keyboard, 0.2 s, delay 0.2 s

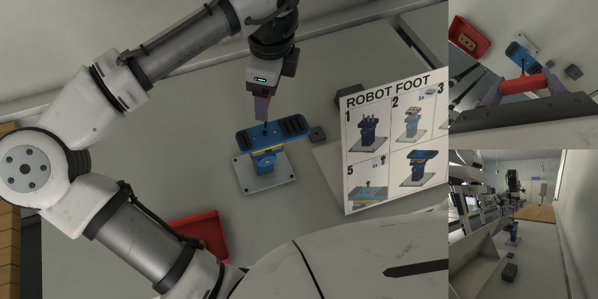R 42 489 394, 0 100 0, 31 0 95, 75. Base. Camera 785, -7 86 50, 100 8 0

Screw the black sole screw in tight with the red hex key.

> f7 e4 x10
